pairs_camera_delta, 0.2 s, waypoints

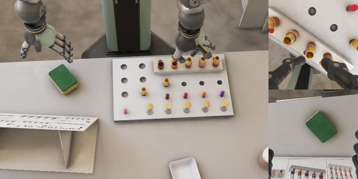R -279 -114 1391, 2 46 89, 100 -3 0, 126, tips 0 -75 145, 23 74 147, 0 74 147, -23 74 147. L 180 -112 1463, 6 43 90, -84 52 -19, 24, tips 0 22 145, 23 -89 139, 0 -20 147, -23 -88 139. Base. Camera 2255, -2 -46 -89

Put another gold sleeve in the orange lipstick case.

R: position x=+0 y=+0 z=+0 rotation rx=+0.0 ry=+0.0 rz=-0.1 | L: position x=-22 y=+12 z=-19 rotation rx=+0.2 ry=+3.4 rz=+6.6 grip=+4 thumb thumb_x=+0 thumb_y=+2 thumb_z=+0 index index_x=+0 index_y=-12 index_z=-8 middle middle_x=+0 middle_y=-2 middle_z=+0 ring ring_x=+0 ring_y=-12 ring_z=-8 | base forward=+0 left=+0 turn_left=+0.0
